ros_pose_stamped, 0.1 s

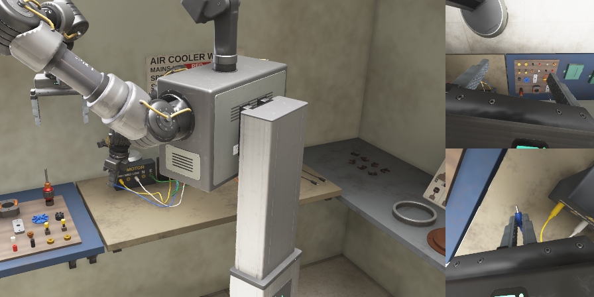R 636 -83 77, 23 8 -97, 34 -94 0, 11. L 359 303 505, 0 0 -100, 64 77 0, 110. Base. Camera -736 1063 969, 55 -74 -39, -80 -60 2
right_pose: {position: {x: 0.6364, y: -0.0833, z: 0.0773}, orientation: {x: -0.977, y: -0.173, z: -0.121, w: 0.020}}
right_gripper: {position: 0.0108}
left_pose: {position: {x: 0.3587, y: 0.3028, z: 0.5051}, orientation: {x: 0.342, y: 0.940, z: 0.000, w: 0.000}}
left_gripper: {position: 0.1100}
base: {forward: 0.0000, left: 0.0000, turn_left: 0.000}

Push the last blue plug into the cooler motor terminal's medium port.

right_pose: {position: {x: 0.6190, y: -0.1091, z: 0.0849}, orientation: {x: -0.988, y: -0.030, z: -0.153, w: 0.004}}
right_gripper: {position: 0.0069}
left_pose: {position: {x: 0.3588, y: 0.3025, z: 0.5053}, orientation: {x: 0.342, y: 0.940, z: 0.001, w: 0.000}}
